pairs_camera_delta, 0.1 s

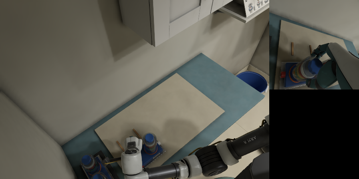R -13 292 962, 11 59 80, -10 -79 60, 60, tips 10 9 124, 26 83 125, 7 84 125, -10 43 56, -22 41 51. Base. Camera 1965, -12 -59 -80

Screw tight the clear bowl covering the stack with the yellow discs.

position x=+1 y=-1 z=-2 rotation rx=-0.1 ry=+0.5 rz=+0.2 grip=+4 thumb thumb_x=+0 thumb_y=-3 thumb_z=+0 index index_x=+0 index_y=+3 index_z=+0 middle middle_x=+0 middle_y=+3 middle_z=+0 ring ring_x=+0 ring_y=+0 ring_z=+0 little little_x=+1 little_y=-1 little_z=+0 | base forward=+0 left=+0 turn_left=+0.0
